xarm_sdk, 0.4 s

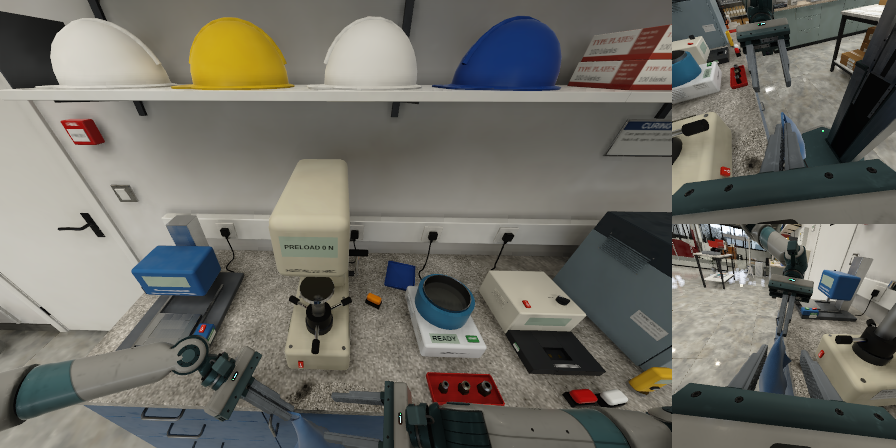R 314 11 1025, 16 90 -40, 98 -18 -1, 60. L 326 125 999, -20 -79 -58, -97 24 2, 3. Camera 144 3 1658, 83 2 -56, 3 -100 0
right.set_servo_cartesian([313.5, 11.0, 1025.2, -178.4, -66.2, 78.3])
right.set_gripper_position(398)
left.set_servo_cartesian([326.0, 125.0, 998.6, 177.8, -54.4, -101.8])
left.set_gripper_position(21)

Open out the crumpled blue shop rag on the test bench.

right.set_servo_cartesian([301.2, -7.3, 985.7, -131.5, -61.5, 28.2])
left.set_servo_cartesian([302.8, 198.3, 1004.8, 167.5, -33.8, -93.5])
left.set_gripper_position(0)
